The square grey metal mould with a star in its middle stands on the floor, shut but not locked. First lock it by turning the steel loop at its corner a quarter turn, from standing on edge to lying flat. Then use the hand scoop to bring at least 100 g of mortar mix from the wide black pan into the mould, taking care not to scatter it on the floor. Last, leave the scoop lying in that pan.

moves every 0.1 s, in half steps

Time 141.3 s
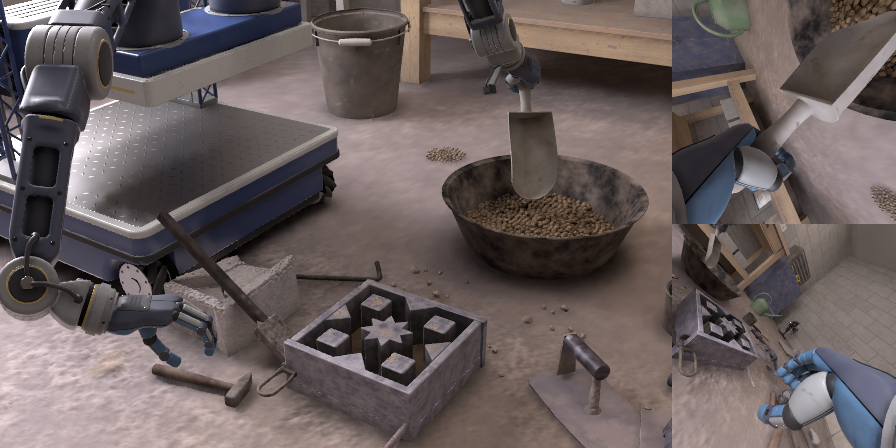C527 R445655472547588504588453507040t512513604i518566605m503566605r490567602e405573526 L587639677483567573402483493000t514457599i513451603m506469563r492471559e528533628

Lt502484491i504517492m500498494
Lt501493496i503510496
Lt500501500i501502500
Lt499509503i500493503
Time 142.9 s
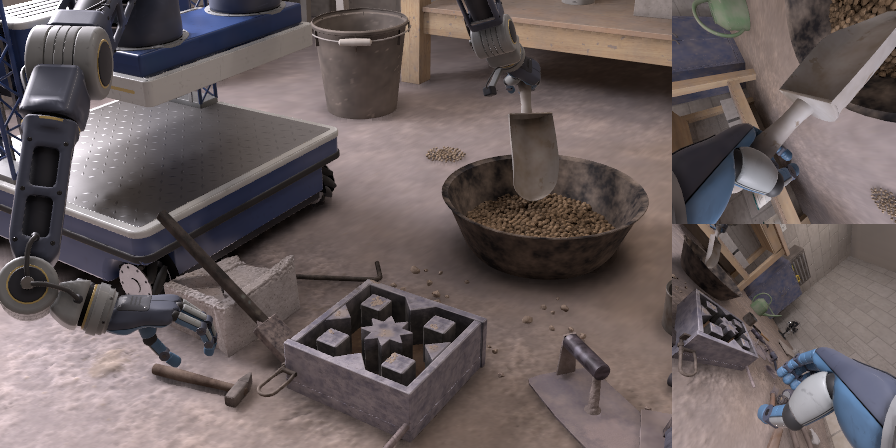C527 R444655472547588504588453507040t512513604i518566605m503566605r490567602e405573526 L587640677484567573402484493000t513465601i513444606m506470562r492472559e528534627

L499532487498508497500t503476488i504527487
L499542482499510494500t504475486i505526486m500497495
L500548479500510493500t502485492i502516492m500498494
L500550477499510494500t501494497i502509497
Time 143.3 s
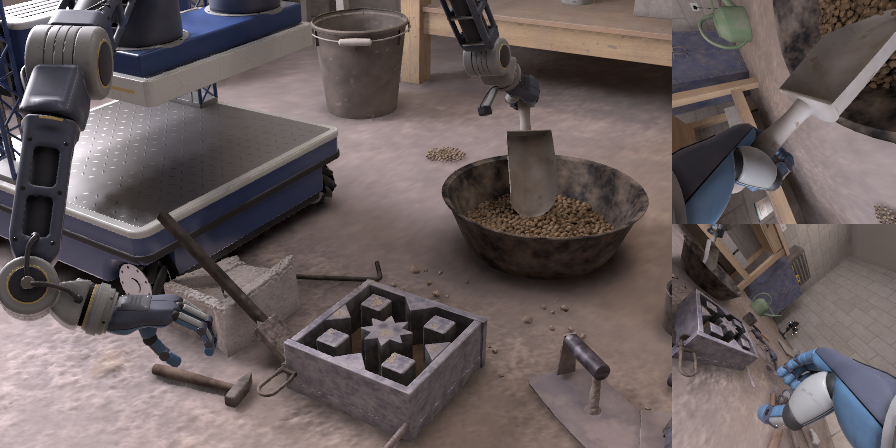C527 R445655472547588504588453507040t512513604i518566605m503566605r490567602e405573526 L587649674492567574401488500000t513456598i514451603m506470562r492471559e526543622

L499548475495510496500t500502501i501500501
L498548471493508495500t500510503i500492503
L497544467489506497500t500510503i499492502
L496540465486504499500t499506502i499496501m500496497
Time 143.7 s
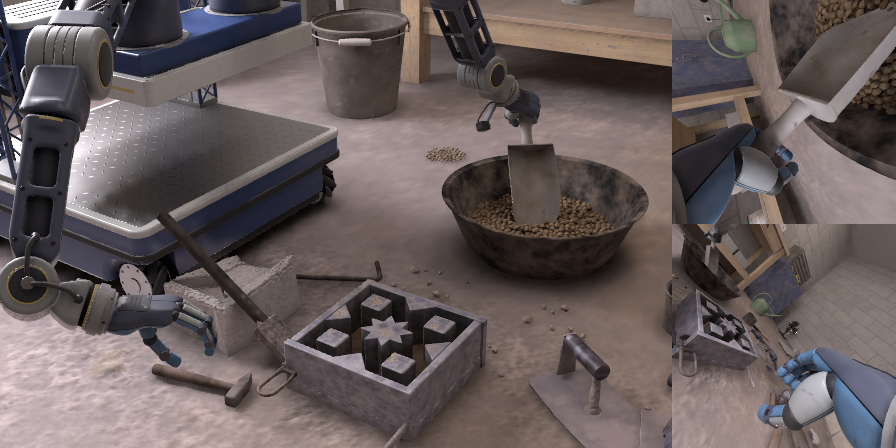C527 R445655472547588504588453507040t512513604i518566605m503566605r490567602e405573526 L588657670498572569400493504000t513465601i514443606m505470561r492472558e526550620

L497538463484502500500t501489496i501513495
L495538464484502500500t503476488i504526488
L497538463482502501500t504474486i505526486m500497496
L497538463482502501500t502485491i503516492m500498495
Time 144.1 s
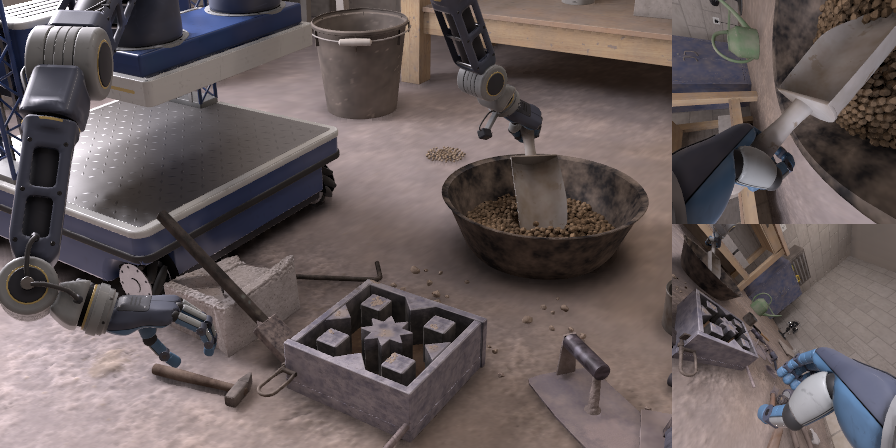C527 R444655472547588504588453507040t512513604i518566605m503566605r490567602e405573526 L589663664499582558400495505000t514456598i514451603m505470562r492472558e528551624

L496538461484502500500t501494497i502509497
L495540459484502500500t500502500i501501500
L496544461482502501500t499510503i500493503m500498494
L495546464479504500500t499510503i499492503m500497495
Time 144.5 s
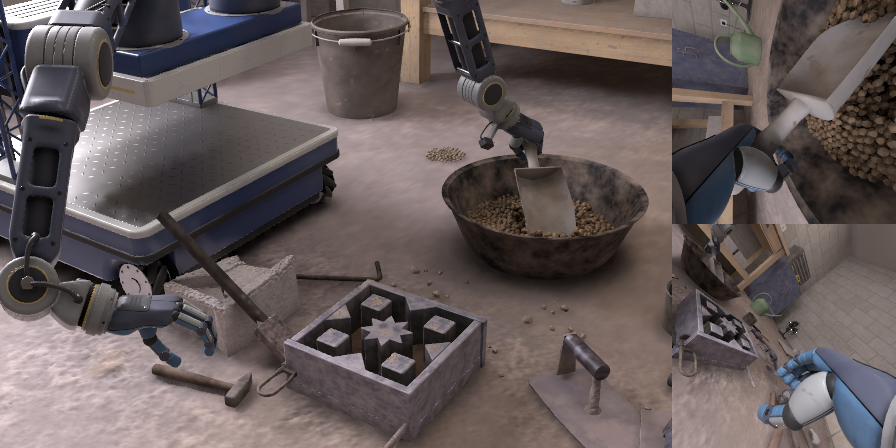C527 R445655472547588504588453507040t512513604i518566605m503566605r490567602e405573526 L589671657500589545400497506000t513461600i514446605m505471561r492472558e531553630

L495548475475504501500t499506502i499496501m500496497
L494550485469502499500t502489496i502514495m500496498
L495552491467502498500t503476488i504527487
L497552486464502498500t504475486i505527486m500497496
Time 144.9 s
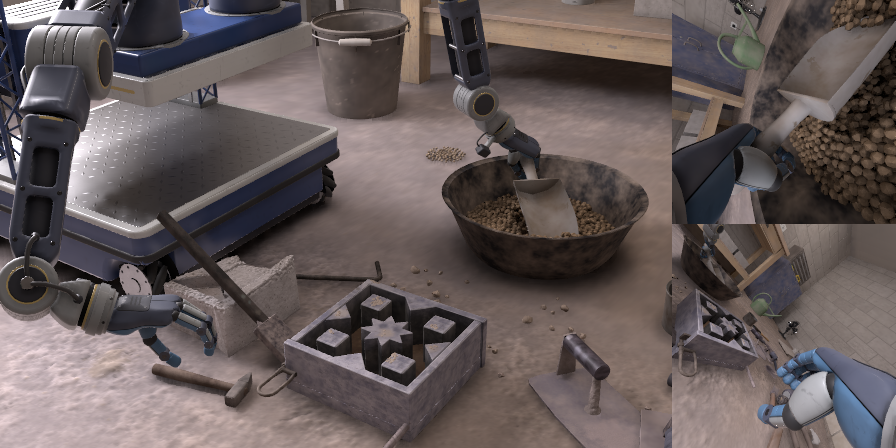C527 R444655472547588504588453507040t512513604i518566605m503566605r490567602e405573526 L589681656502597526400500506000t514457599i515451603m505470562r492472558e537558649

L500546479461504497500t502485492i502517492m500498495
L500540472461504497500t501494497i501509497
L501532469464502498500t500502500i500501500
L502522467466502497500t499510503i497492502m501498494
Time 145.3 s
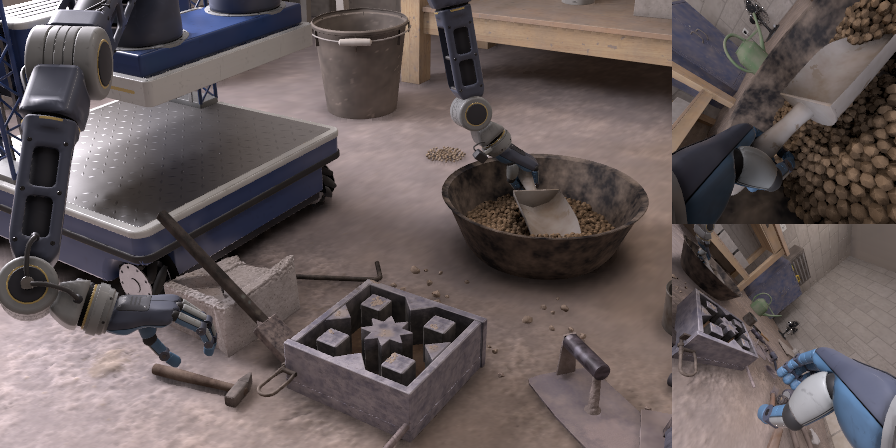C527 R444655472547588504588453507040t512513604i518566605m503566605r490567602e405573526 L589690651504600496400504506000t513458599i514449604m505470562r492472558e537568670

L503512466468502496500t499510503m501497495
L503506468470502496500t501500500i500503499m500496496r500496494
L505492472476500498500t503484492i503519492
L505476476480500498500t504474486i505528486
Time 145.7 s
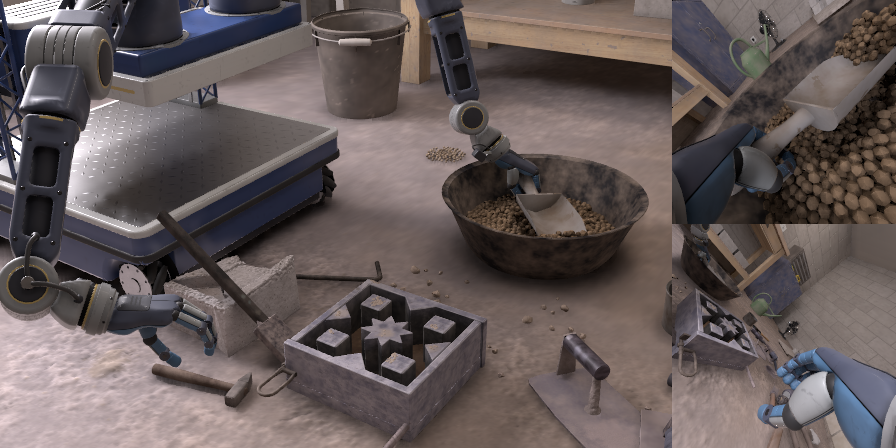C527 R445655472547588504588453507040t512513604i518566605m503566605r490567602e405573526 L589691647506597478400507505000t514457598i515451603m505471563r492473558e534575683

L502462480485500497500t503479488r500496493
L502456487489500497500t503483490i503521489m501497494
L502448496t503483490
L503440505497500499500
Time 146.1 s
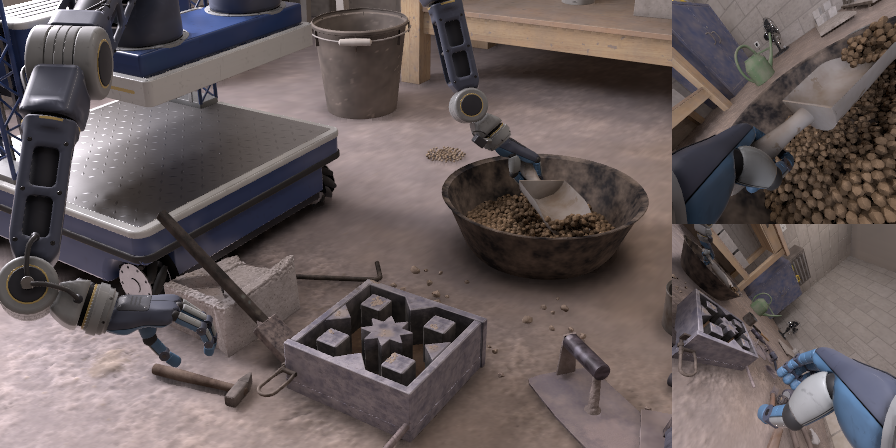C527 R444655472547588504588453507040t512513604i518566605m503566605r490567602e405573526 L589683645507596473400508505000t514455598i514451603m505471563r492473557e535569687

L500428521510500501500r500496493
L498414536524500502500t503482490i504523488
L499404538533500502500t502487493i503518492m500497493
L499406531536500502500t501494497i502511496
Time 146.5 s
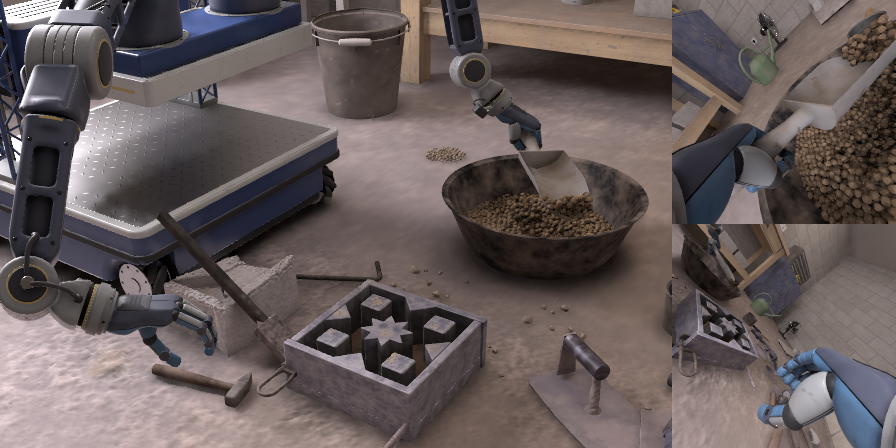C527 R445655472547588504588453507040t512513604i518566605m503566605r490567602e405573526 L589668651505599490400506507000t514455599i515450603m505471563r492473557e538547679

L499414514537500504500t500502500i499502499
L500420500537500504500t499511503i497494502e484412387
L503422485537500504500t499510503i498494502m501497494e472428371
L501426478536500502500m500496495r500495494e459444355
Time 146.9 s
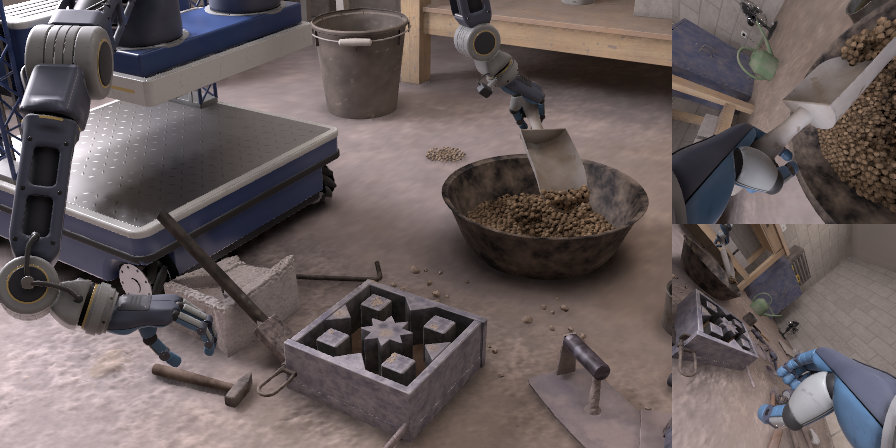C527 R445655472547588504588453507040t512513604i518566605m503566605r490567602e405573526 L589649652502598521400500508000t513464601i514444606m506471562r492473557e535528654

L502442480524500502500t501495499i501507498m500495497r500495495e464466394
L503466494t502481491i503521491e483480462
L501498513488500500500t504473485i505529485m500496495e512492549
L497522523470500496500t503480488i504523488m500497494r500496493e533508622
